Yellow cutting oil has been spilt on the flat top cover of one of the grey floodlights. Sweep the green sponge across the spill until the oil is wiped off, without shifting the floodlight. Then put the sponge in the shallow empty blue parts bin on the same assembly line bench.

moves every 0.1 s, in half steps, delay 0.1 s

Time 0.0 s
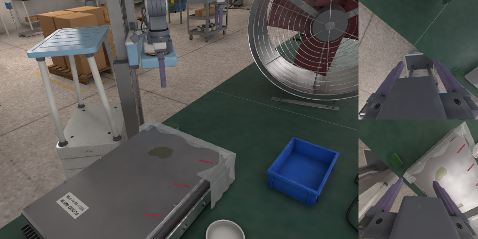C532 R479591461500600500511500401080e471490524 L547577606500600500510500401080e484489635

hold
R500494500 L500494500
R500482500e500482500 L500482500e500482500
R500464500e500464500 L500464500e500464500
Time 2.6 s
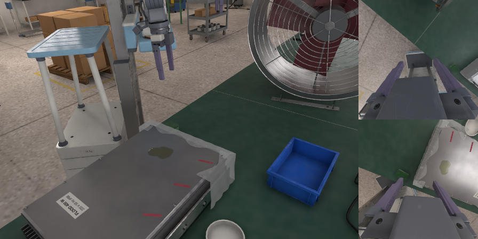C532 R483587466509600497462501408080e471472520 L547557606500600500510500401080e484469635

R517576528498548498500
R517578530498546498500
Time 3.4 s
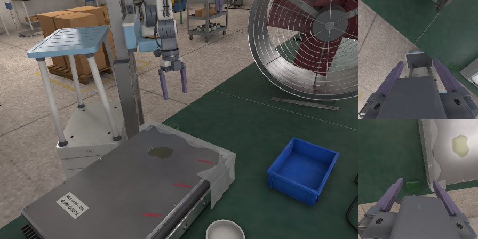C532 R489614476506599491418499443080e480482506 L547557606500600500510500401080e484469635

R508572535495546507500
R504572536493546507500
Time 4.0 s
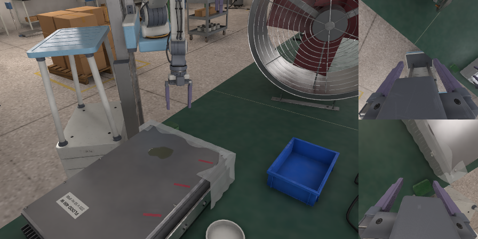C532 R491633485495599485402492482080e494497495 L547557606500600500510500401080e484469635

R491560540486544511500
R487556543483542509500
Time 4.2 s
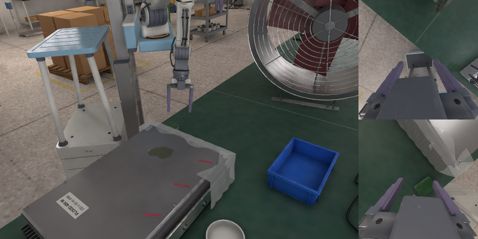C532 R491639488489598483401488496080e501504493 L547557606500600500510500401080e484469635

R485552541481542507500
R481548542477542508500
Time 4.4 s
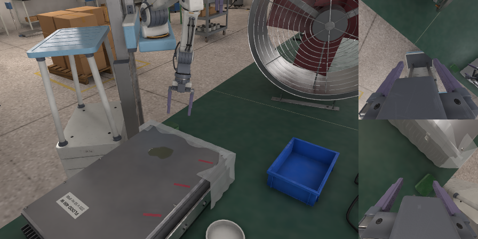C532 R490644492484597480402485510080e508511493 L547557606500600500510500401080e484469635

R478544540477540506500
R476540541474540504500
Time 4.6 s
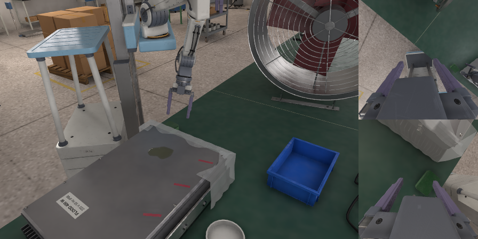C532 R488649496479595476404484523080e515518494 L547557606500600500510500401080e484469635

R474534539474540502500
R471530535472540503500
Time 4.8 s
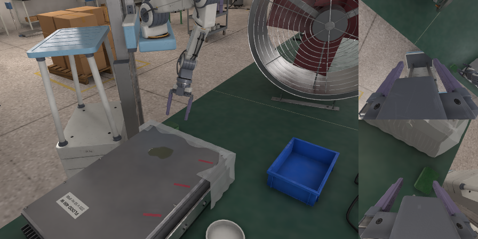C532 R486652499474592472408485536080e522525497 L547557606500600500510500401080e484469635

R473526531472538501500
R474524527473538498500
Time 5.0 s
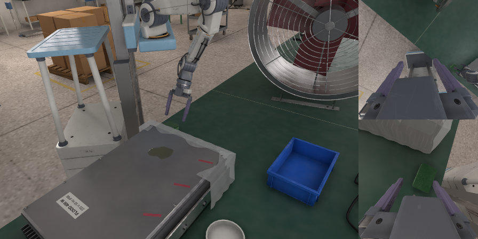C532 R485655502471590469412486545080e528532501 L547557606500600500510500401080e484469635

R475518520475538496500
R478514514477536496500
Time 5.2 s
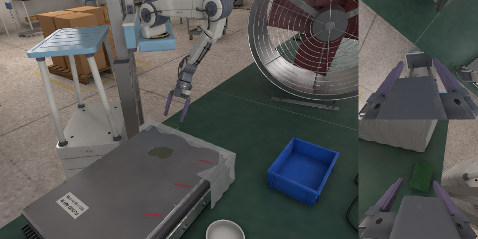C532 R482657505465587465419492558080e533538505 L547557606500600500510500401080e484469635

R485508509485524496500
hold
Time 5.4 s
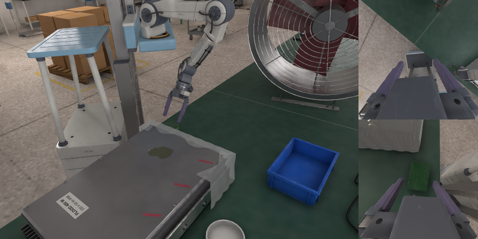C532 R480659506462585462426497567080e535542509 L547557606500600500510500401080e484469635

hold
hold
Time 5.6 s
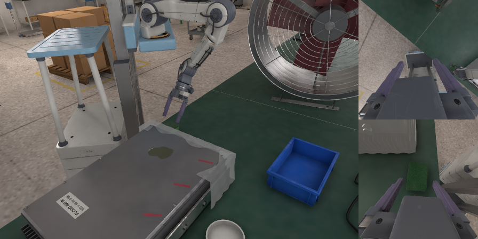C532 R479659507461584462430500571080e536544510 L547557606500600500510500401080e484469635

R500500500500500500500
hold
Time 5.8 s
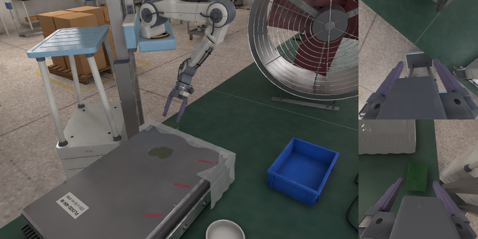C532 R479659507461584462430500571080e536544510 L547557606500600500510500401080e484469635

R497510496
R494526489500498500500
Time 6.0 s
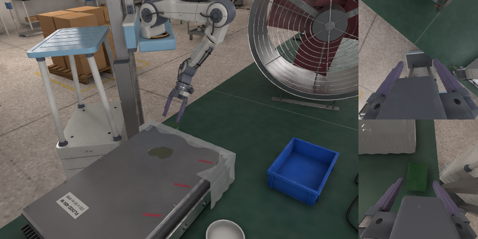C532 R479659507461584462430500571080e536544510 L547557606500600500510500401080e484469635

R489540482500496500500
R484546478
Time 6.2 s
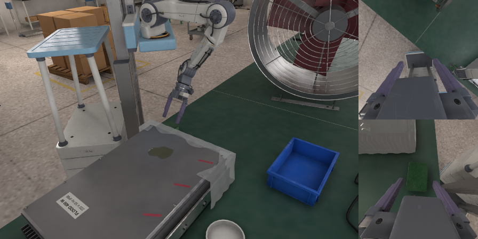C532 R478661506461584462430500571080e536545509 L547557606500600500510500401080e484469635

R484544480500498500496
R485536484
